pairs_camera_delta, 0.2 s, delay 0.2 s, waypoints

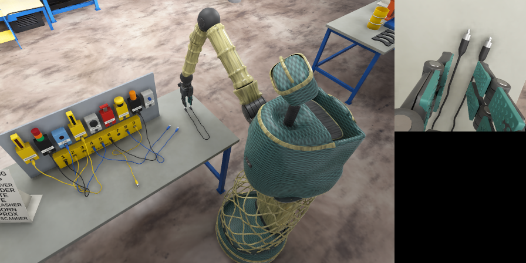R -74 -213 1918, -1 65 76, 88 -35 31, 30. Base. Camera 1433, 1 -65 -76

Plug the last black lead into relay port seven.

position x=-2 y=+27 z=+30 rotation rx=-0.1 ry=+0.3 rz=+0.4 | base forward=+0 left=+0 turn_left=+0.0
